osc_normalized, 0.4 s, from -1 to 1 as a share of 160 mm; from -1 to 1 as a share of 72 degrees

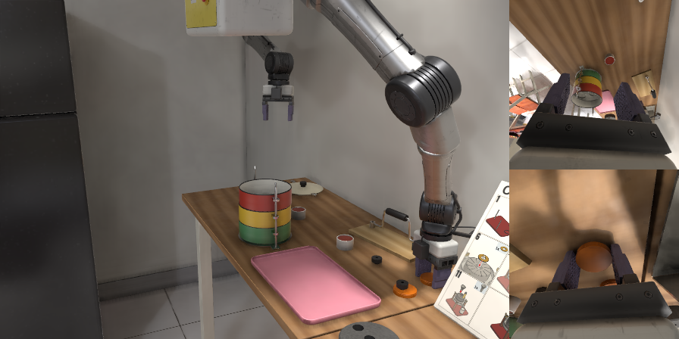R 340 -376 13, 0 0 -100, -7 -100 0, 50. L 233 250 305, -8 -11 -99, 82 -57 0, 70. Base. Camera -415 -1140 562, 36 89 -27, 93 -38 -1

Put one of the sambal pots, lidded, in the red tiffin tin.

[-0.014, 0.032, 0.149, 0.000, 0.000, 0.000, 0.14, 0.000, 0.000, 0.000, 0.000, 0.000, 0.000, -0.49, 0.000, 0.000, 0.000]
